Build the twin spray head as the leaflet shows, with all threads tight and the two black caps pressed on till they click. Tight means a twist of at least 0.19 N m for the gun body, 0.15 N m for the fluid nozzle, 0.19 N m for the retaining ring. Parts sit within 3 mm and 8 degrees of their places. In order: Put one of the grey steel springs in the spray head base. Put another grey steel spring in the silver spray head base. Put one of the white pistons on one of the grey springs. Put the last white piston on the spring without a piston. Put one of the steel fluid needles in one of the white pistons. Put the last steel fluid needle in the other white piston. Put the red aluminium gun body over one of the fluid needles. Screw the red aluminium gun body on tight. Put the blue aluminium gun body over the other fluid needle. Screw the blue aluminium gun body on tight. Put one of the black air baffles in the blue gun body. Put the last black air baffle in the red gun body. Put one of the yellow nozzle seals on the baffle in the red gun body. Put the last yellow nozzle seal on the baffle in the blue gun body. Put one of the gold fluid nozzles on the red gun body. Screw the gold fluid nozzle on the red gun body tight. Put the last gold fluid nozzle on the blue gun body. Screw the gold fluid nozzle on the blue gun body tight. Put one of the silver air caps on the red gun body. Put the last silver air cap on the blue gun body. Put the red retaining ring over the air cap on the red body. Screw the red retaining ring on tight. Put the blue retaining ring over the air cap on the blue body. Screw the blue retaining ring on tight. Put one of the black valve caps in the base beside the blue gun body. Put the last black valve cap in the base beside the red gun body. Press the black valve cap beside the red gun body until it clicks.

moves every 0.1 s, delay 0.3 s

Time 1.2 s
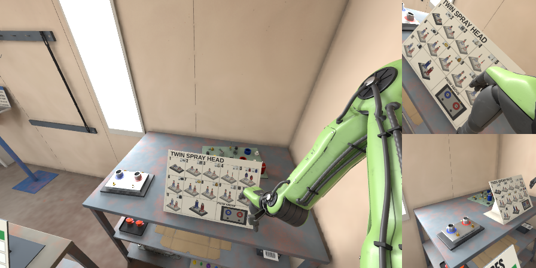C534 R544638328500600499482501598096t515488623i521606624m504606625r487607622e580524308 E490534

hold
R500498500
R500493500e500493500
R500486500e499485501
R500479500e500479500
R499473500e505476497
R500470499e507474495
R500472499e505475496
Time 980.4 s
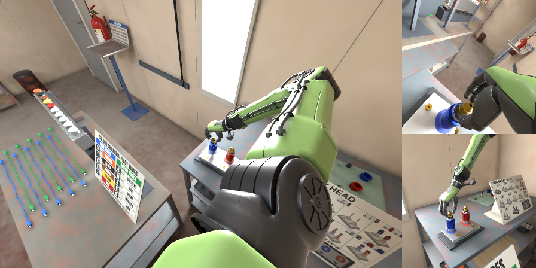C550 R518665379502600505413499549033t515523624i523571625m506570625r490540566e574561335 E448550

hold
Rt500504500i500496500m500497500
Ri500495500m500496500
Rt500504500i500495500m501496500
Rt500504500i500495500m501496500
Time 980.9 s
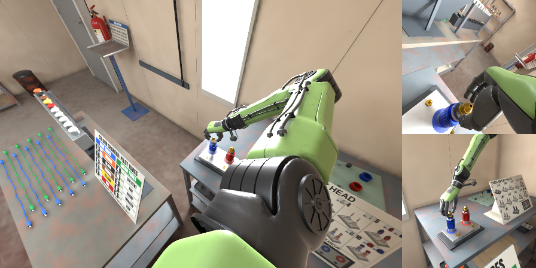C550 R518665379502599511407498536032t515523624i523570625m506570625r490540566e574561335 E448550

Rt500504500i500495500m500496500
Rt500504500i500495500m500496500
Rt500499500i500495500m500496500
Ri500495500m500496500
Ri500494500m500496500
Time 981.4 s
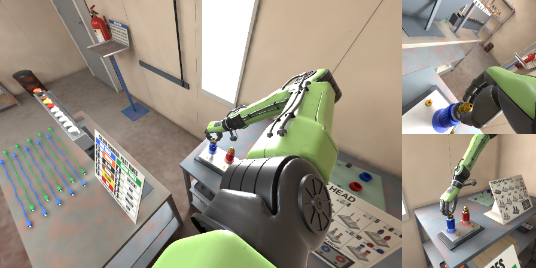C550 R518665379502599511407498536020t515528624i523563625m507564625r490540566e574561335 E448550

Ri500500499m500495500
Rt500502500i500498499m500499500
Rt500507499i499496499m500499499r500500499
R501500500499501500500t501509498i499495499m500498498r500500497
R500500500497506500500t501507498
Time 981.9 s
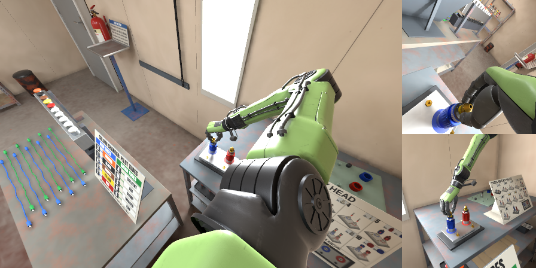C550 R518665379502599511407498536016t515527624i524558626m507559625r490540566e574561335 E448550

R500500501495512501500t501507498i499494498m499496498r500500497
R500500501495515502500r500500497
R500500501495515502500r500500497
R501500501495515502500r500500497
R500501501496515501500
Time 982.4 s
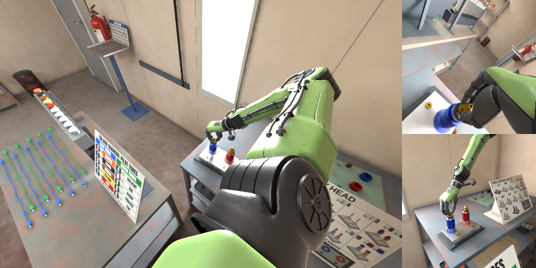C550 R518665379502600506412499547014t515529624i524557626m506559625r490540562e574561335 E448550

R500501500498516500500r500501498
R500500499499516499500m500497500
R501500499500515500500t501509498
R501500500500515501500m500496499r500501498
R501500500499516503500t502510498i499494498m500495498
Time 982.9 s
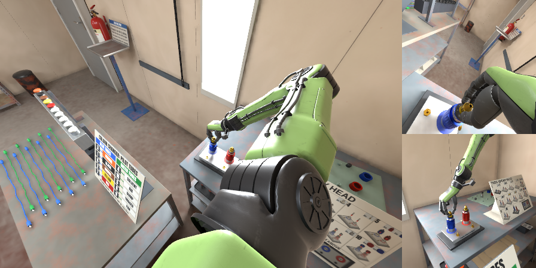C550 R518665379501600499428501569013t514529624i524556625m506559624r490541558e572559337 E448550

R502500499498516503500
R501499500498515499500t502507499i499495499m500496499r500501499
R499499500498515495500i498494498m500496498r500501500
R498500499500515496500t501507498m500495497
R499501499501515499500t500506499m500496498
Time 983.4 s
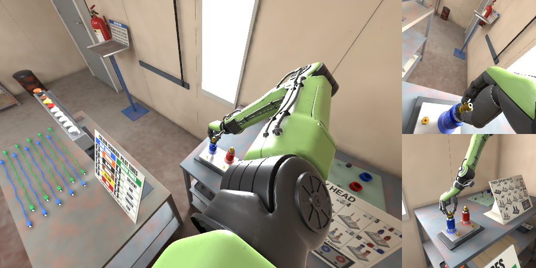C550 R518665379497600498450501587013t515530624i525557626m506559625r490542556e571559337 E448550

R501500499500515503500t501507498i499495498
R502500499499516507500
R502500499499516509500t502508498
R502500499499514508500t502507498
R501500499499509505500t502508498i498494498m500495498
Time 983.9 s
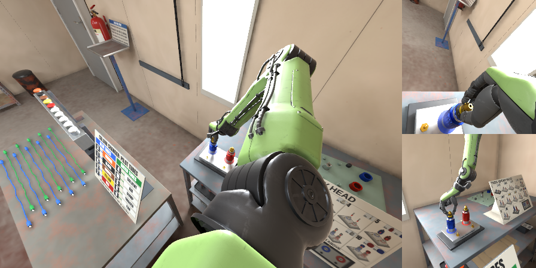C550 R518665379498600498475502597013t514529624i524557626m506559625r490543556e558551345 E448550

Rt501506499i499495499m500496499
Rt500502500i500498500m500499500
Rt500499500i500501500m500501500
Rt500498500i500502500m500502500
Rt500496500i500503500m500503500
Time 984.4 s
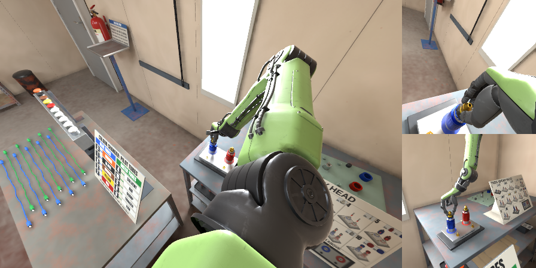C550 R518665379488599497492502600014t515529624i525557626m506560625r490543556e558552344 E448550

Rt500495500i500504500m500504500
Rt500494500i499512499m500510500r500498504
Rt500497500i499510499m500508500r500497506
Rm500505500r500498507
Rt501501500r500499505
R500500500500499500500r500500503
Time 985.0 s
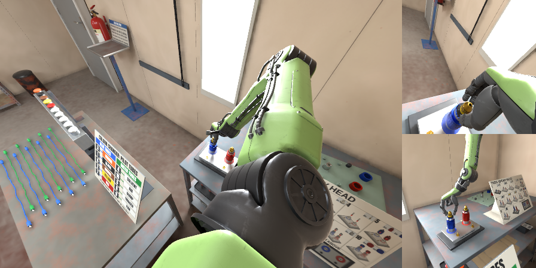C550 R518665379488599497491502600029t514523624i524567626m506568625r490542559e558552345 E448550

R499500500501494496500r500500502
R499500500502488493500
R498500500502485491500
R498500500501485492500
R498500499500484494500
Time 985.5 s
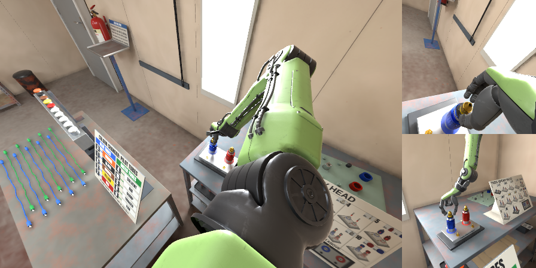C550 R518665379491600497486502599032t515523624i524571625m506571626r490540565e558552345 E448550

R500499499499484498500
R502499499499485503500
R502500500501485505500
R501501499502485503500
R499501499502484499500
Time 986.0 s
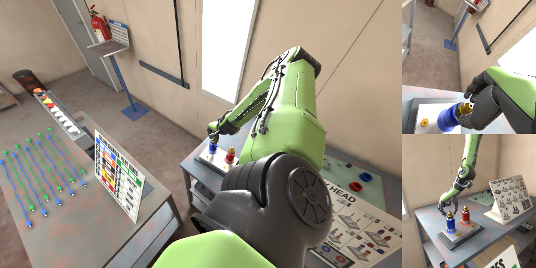C550 R518665379502600497459504591032t515524624i524571625m506571626r490540566e561552343 E448550

R497501500502484498500
R497500501501485498500
R500500500500485500500
R501500499500485501500
R501500499501485500500
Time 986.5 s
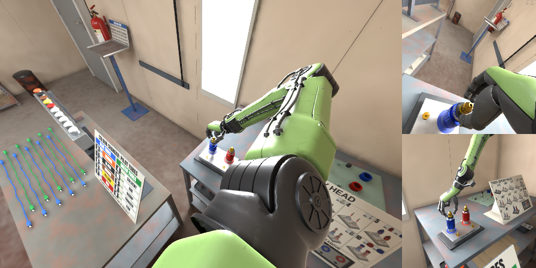C550 R518666379501600500435501576032t515524624i524571625m506571626r490540566e572559337 E448550

R500499499503485499500
R499499499504484499500
R499499499505484498500
R500499499506485498500
R500500498506486498500
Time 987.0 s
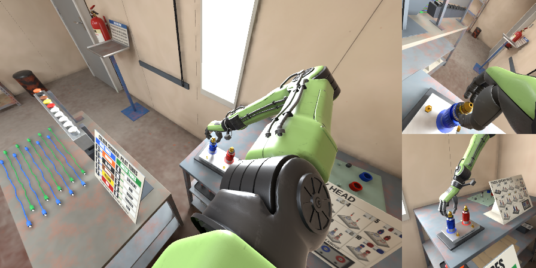C550 R518666379501600502417500556032t515524624i524571625m506571626r490540566e573560336 E448550

R500500498504491499500
hold
hold
Rt500504500i500496500m500495500
Rt500505500
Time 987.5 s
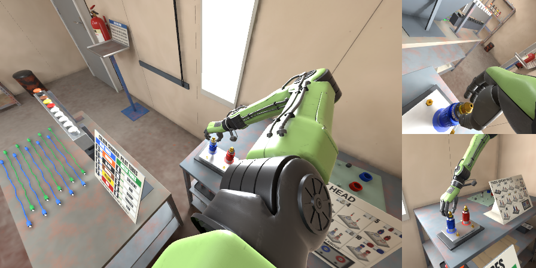C550 R518665378502599511407498536032t515524624i524571625m506571626r490540566e574561335 E448550

Rt500505500i500495500m500494500
Rt500504500i500495500m500494500
Rt500504500i500495500m500494500
Rt500501500i500495500m500494500
Rt500499500i500495500m500494500
Ri500495500m500499499
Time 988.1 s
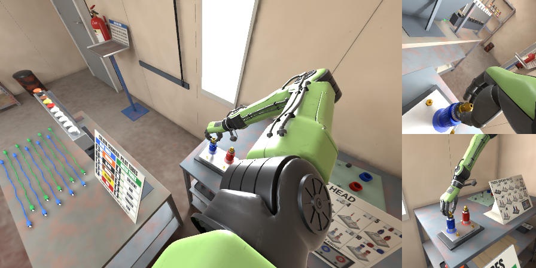C550 R518665378502599511407498536021t515529624i524565625m506564626r490540566e574561335 E448550

Ri500495500
hold
R501500500499501500500t500506499i499499499m500495499
R501500500497506501500t500509498i499497498m500494498r500500497
R500500501495512501500t500506499i499498499m500495499
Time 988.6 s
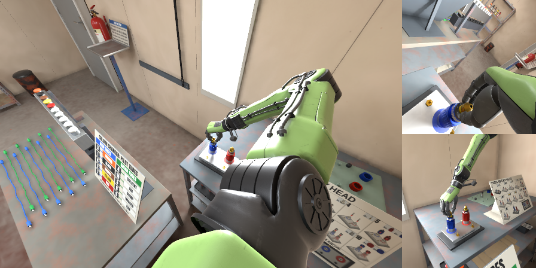C550 R518665378502599511407498536016t515528625i524558626m507560626r490540566e574561335 E448550

R500500501495515502500i499497499m499495498r500500497
R501500501495515502500t501506498m499494498r500500497
R501501501495515502500t501508498i500497499
R501501501496516501500r500500497
R500501501498516500500t501508498i499496498r500501497
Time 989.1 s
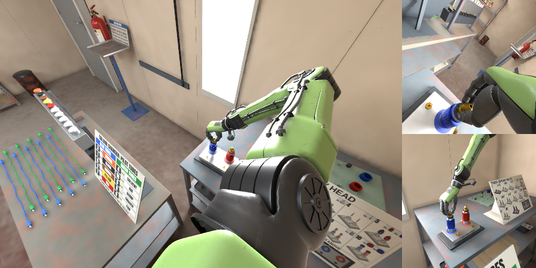C550 R518665379502600505413499549014t515529625i523558625m507560626r490540563e574561335 E448550

R500501500499516499500t501509498i499495499m500493498
R500500499500515500500t501508498i499496499m500494498r500501498
R500500499500515501500t501506499i499497499r500501499
R501499500499515503500t502508498i499497499
R501499500498515503500t502509498m500493497r500501499
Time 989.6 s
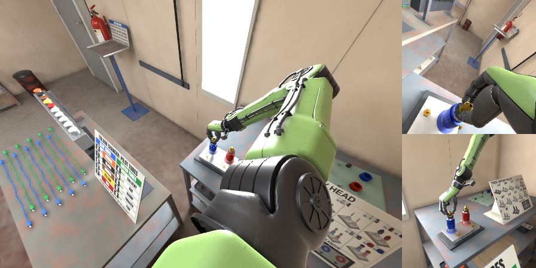C550 R518666379501600499430501571013t515530624i524558625m506559626r490541558e572559337 E448550

R501499500498516499500t502510498i499496499
R499499500498516495500t501506499i499496499m499494498
R498500500500515496500t500507498i499495498m499493497
R499500499501515499500t500506498m499494497
R501500499500516504500i500497499
